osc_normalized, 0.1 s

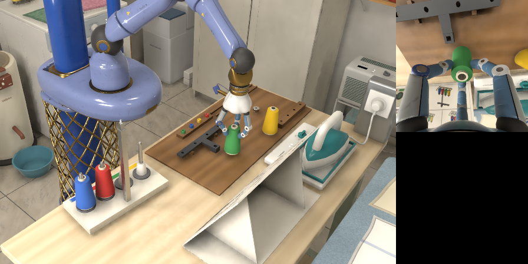R 580 49 101, 0 0 -100, 61 79 0, 36, tips 0 -27 146, 23 13 146, -21 12 146. Base. Camera 1142 -930 916, -47 65 -59, 79 61 4

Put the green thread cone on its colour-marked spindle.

[0.003, 0.000, 0.040, 0.000, 0.000, 0.000, 0.70, 0.000, 0.000, 0.000, 0.000, 0.000, 0.000, 0.000, 0.000, 0.000, 0.000, 0.000, 0.000]
